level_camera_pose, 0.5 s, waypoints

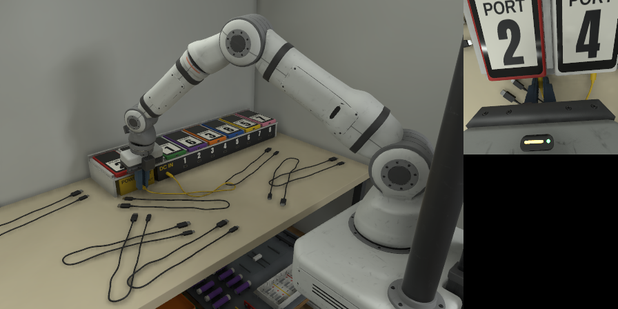R -264 570 1001, -11 99 13, 74 0 67, 9. Base. Camera 600, 0 43 90, 100 0 0
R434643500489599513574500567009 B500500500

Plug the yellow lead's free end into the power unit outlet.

R433643501489599513574500567000
